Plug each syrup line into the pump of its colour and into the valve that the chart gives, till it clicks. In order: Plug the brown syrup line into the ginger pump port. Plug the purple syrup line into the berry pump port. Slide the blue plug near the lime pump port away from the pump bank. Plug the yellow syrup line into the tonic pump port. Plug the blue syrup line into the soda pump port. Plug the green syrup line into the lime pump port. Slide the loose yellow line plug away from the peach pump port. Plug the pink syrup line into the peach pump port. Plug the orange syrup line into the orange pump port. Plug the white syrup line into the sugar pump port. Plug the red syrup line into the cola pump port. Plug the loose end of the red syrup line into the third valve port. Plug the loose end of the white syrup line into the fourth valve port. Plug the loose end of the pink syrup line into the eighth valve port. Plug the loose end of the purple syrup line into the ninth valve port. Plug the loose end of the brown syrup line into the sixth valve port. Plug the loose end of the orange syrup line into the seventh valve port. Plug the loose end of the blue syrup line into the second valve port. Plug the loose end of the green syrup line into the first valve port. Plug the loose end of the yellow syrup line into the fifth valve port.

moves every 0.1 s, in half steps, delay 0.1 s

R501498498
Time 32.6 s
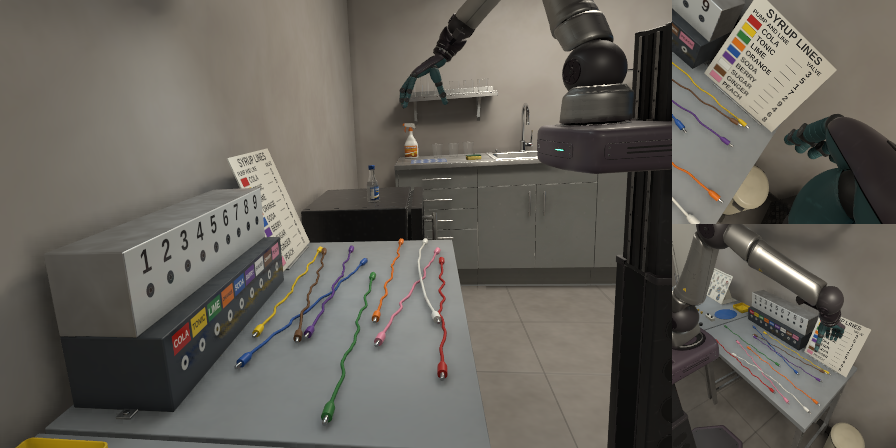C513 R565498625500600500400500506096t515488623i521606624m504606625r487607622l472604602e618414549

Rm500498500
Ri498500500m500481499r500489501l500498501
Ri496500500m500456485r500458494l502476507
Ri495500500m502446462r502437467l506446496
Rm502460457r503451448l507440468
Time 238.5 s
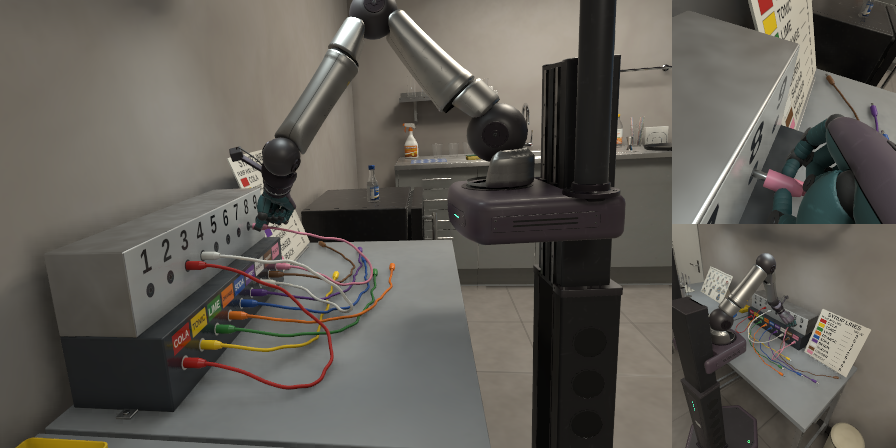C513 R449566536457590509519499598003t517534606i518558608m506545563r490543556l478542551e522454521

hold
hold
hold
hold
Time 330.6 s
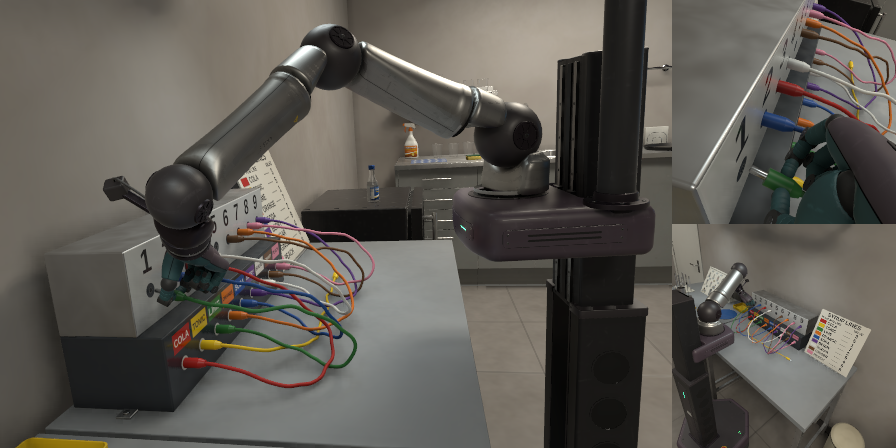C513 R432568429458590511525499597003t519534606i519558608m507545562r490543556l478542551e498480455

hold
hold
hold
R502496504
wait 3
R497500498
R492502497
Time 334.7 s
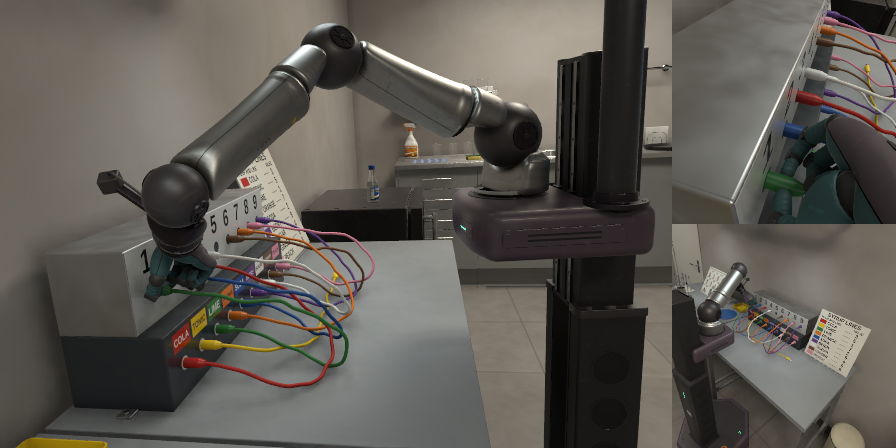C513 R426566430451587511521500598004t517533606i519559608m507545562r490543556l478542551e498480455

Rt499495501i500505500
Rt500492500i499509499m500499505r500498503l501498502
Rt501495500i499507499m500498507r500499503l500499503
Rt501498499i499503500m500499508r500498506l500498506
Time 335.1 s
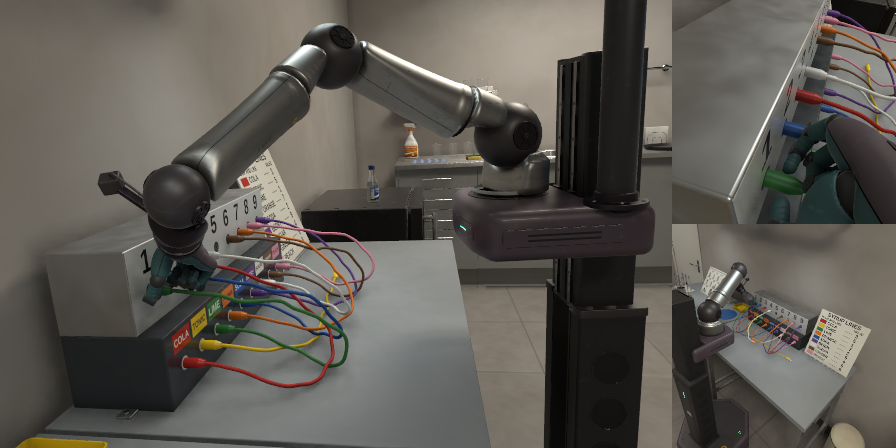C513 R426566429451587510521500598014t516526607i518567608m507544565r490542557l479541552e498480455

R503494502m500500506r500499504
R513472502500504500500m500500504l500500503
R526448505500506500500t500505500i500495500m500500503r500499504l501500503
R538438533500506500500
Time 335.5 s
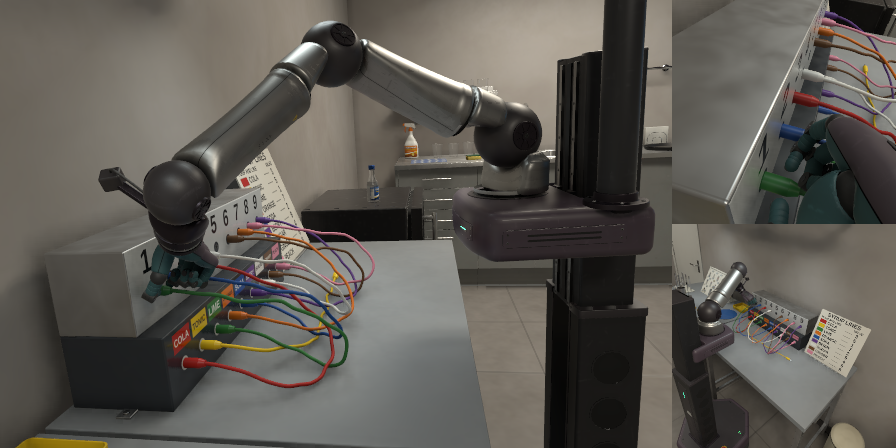C513 R427564429451587511522500597015t517526606i517568608m507543573r490541562l478540558e498479455

R549448567499504497500t501504500i501495500
R551464599i501495500r500500501
R553478615499500497500t500502500i500495500
R551488621t500502500i500495500
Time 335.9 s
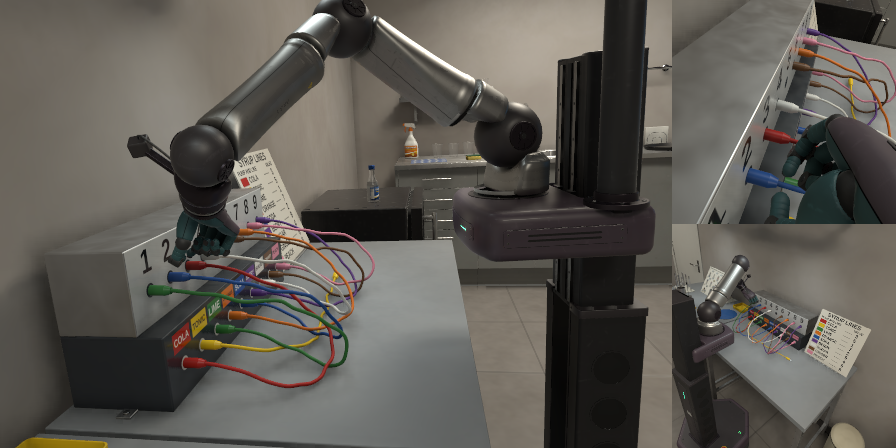C513 R435555442452587512524500597007t518531606i518561608m507543574r490540566l479539560e503468464

R551490621499500497500t500503500i501495500
R547490623499500497500t500504500i501495500
R547490623499498494500t500504500i501495500
R548492626i500496500
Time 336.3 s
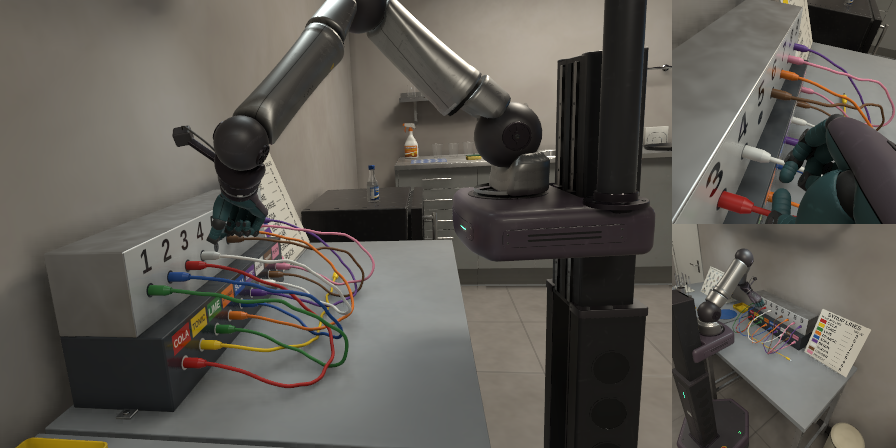C513 R444554464453588511524500597000t518535607i519554608m507543574r490540566l479539560e512456478

R549492624t500503500
R548492622499500497500t500503500
R547490620499500497500t500504500
R547490623501498496500t500505499
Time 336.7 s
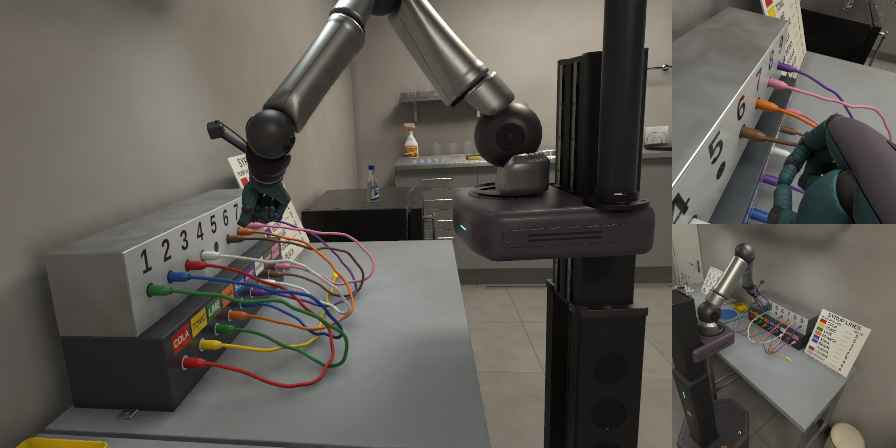C513 R452552486455589510523500597000t518538607i519552608m507543574r490540566l479539560e523448488

R549492624t500501499i500498499
R547492623499500497500t500505497i501494496m500500499r500500499l500500499
R548492622499500497500t502511493i503488492m500500497r500500497l500500497
R548490622499498497500t503517489i504484488m500500497
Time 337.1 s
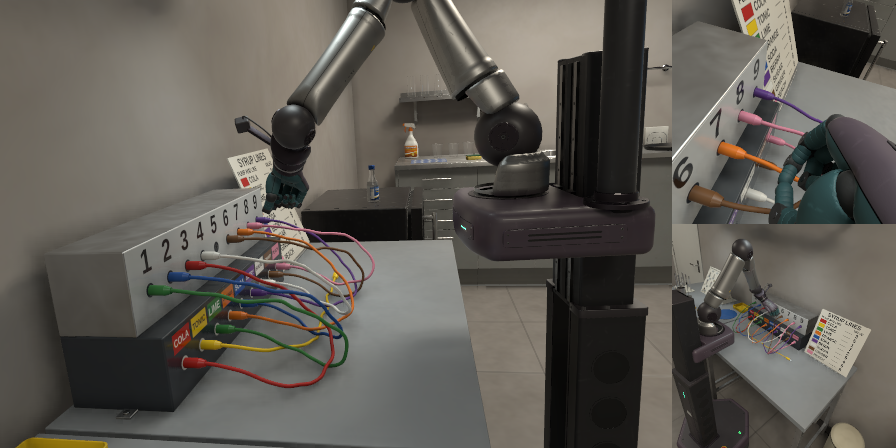C513 R461551509457590510522500598000t517540606i519551608m507543573r490540565l479539559e534442495

R548490622499498497500t503517488i504484488m500500497r500500497l501500497e554484527
R548492622499498497500t503518488m500500497r500500497l501501498
R550492623499500497500m500500497r500500497l501501498
R550492623499500497500m500500497r500500497l500500498
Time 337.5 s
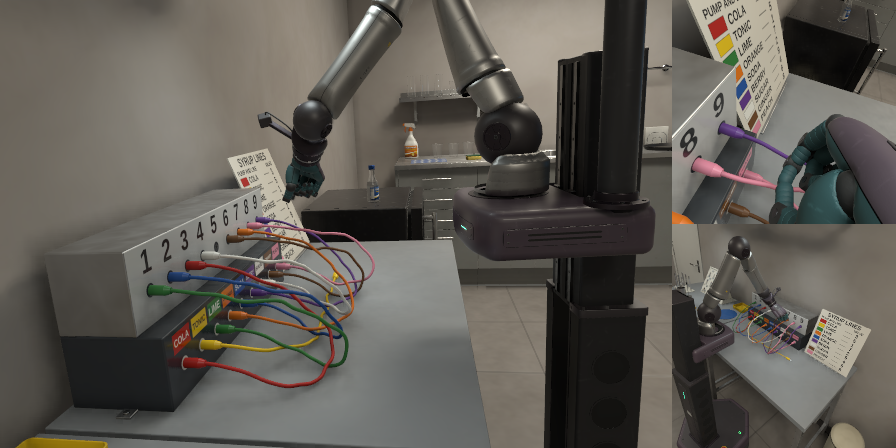C513 R469550531458590509521500598000t517540606i519550607m507544569r490540561l479540556e544439500

R550490620499500497500m500500497r500500497l500500498
R548490622499498497500m500500497r500501497l500500498
R548492622m500500497l500501498
R548502622501498498500m500500497l500501498
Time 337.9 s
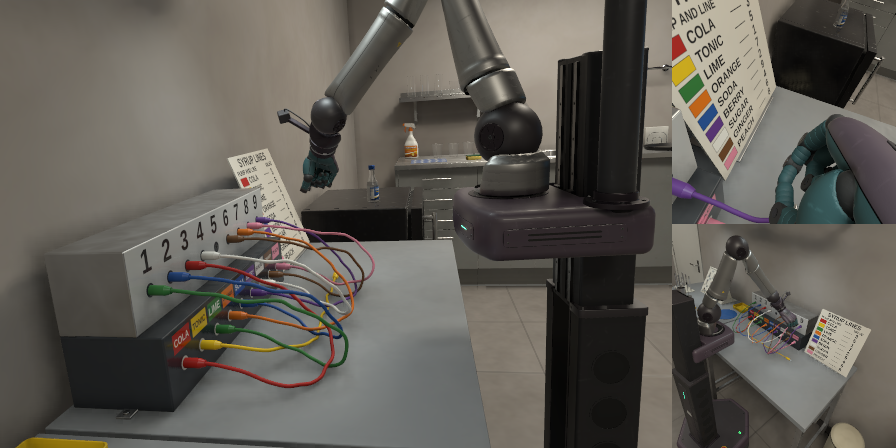C513 R477549553460591508520501598000t517540606i519550607m507544565r491540558l479540553e551437503

R546516615501498498500m500501498r499501499
R540548602501500496500r499501499l500501499
R534578583r500502499e476544575
R522604553r500502499e464558582
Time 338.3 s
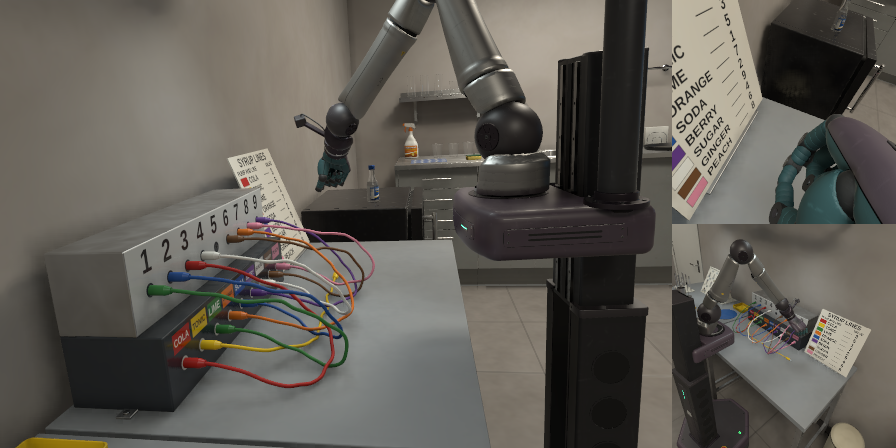C513 R485554574462592507519500598000t517540606i519550607m507545563r490541556l478542551e553440510

R513618528500500500500e460568584
R506626509e459578583
R503628499e460586584
R502628497e463594581
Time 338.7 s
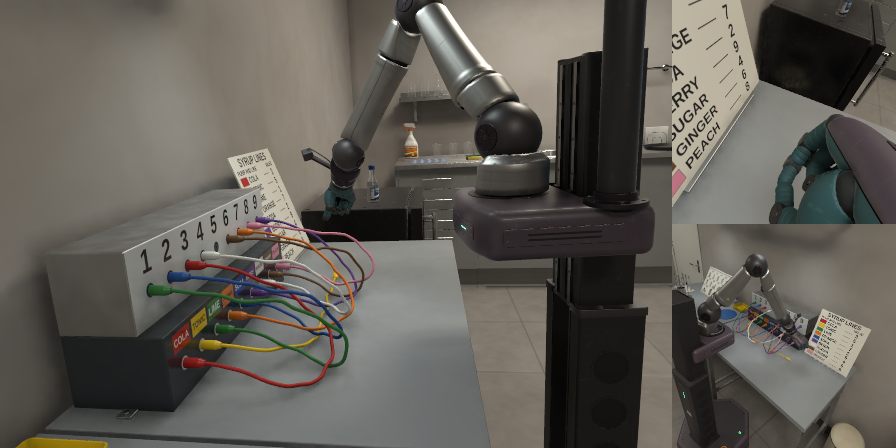C513 R487576579463593507519500598000t517540606i519550607m507545563r490543556l478542551e546452526

R501626496500498500500e467600574
R497618486501498498500e468598563
R495604472
R491576448
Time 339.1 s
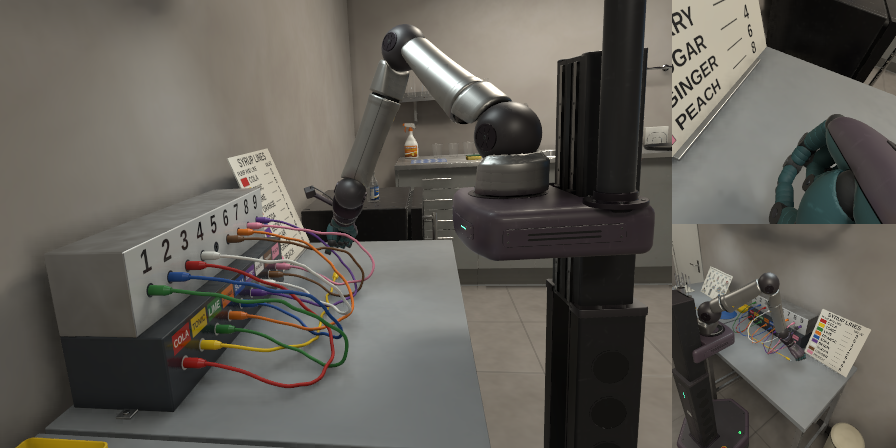C513 R487598578463593506518500598000t517540606i519550607m507545563r490543556l478542551e539469539

R491548434
R499526427500504500500
R514514432499508497500
R538508446499514494500
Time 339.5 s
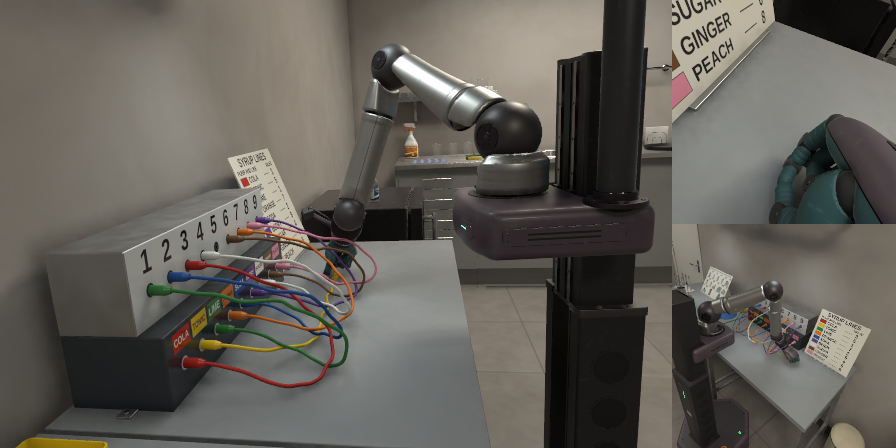C513 R486607567463593507519500598000t517540606i519550607m507545563r490543556l478542551e533478542

R559502462498520492500
R572500469497522491500e505490496
R573500470497524491500e509492501
R570500467495526489500
